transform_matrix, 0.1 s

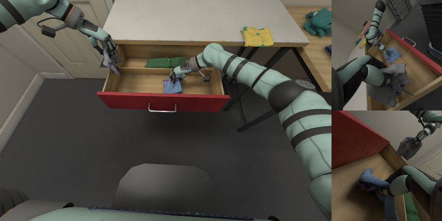R 591 -15 754, -1 27 -96, -4 96 27, 1, tips 14 29 106, 18 42 106, 4 43 106. L 577 251 920, 0 5 -100, -11 99 5, 2, tips 15 -34 103, 18 -49 105, 4 -48 104. Base. Head 3 50. Camera 193 5 1243, 43 3 -90, 5 -100 -1
right matrix: -0.999 -0.040 -0.011 0.591 -0.041 0.963 0.267 -0.015 0.000 0.267 -0.964 0.754; gripper: 0.001; thumb: 0.014 0.029 0.106; index: 0.018 0.042 0.106; middle: 0.004 0.043 0.106
left matrix: -0.994 -0.106 -0.001 0.577 -0.106 0.993 0.052 0.251 -0.005 0.052 -0.999 0.920; gripper: 0.002; thumb: 0.015 -0.034 0.103; index: 0.018 -0.049 0.105; middle: 0.004 -0.048 0.104
base: 0.000 0.000 0.000
head: 0.051 0.872

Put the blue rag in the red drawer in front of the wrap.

right matrix: -0.999 -0.040 -0.012 0.591 -0.042 0.959 0.280 -0.031 0.001 0.280 -0.960 0.727; gripper: 0.000; thumb: 0.015 0.051 0.097; index: 0.016 0.029 0.099; middle: 0.004 0.035 0.102
left matrix: -0.994 -0.106 -0.001 0.577 -0.106 0.993 0.052 0.251 -0.004 0.052 -0.999 0.920; gripper: 0.000; thumb: 0.014 -0.045 0.099; index: 0.017 -0.040 0.102; middle: 0.004 -0.045 0.103
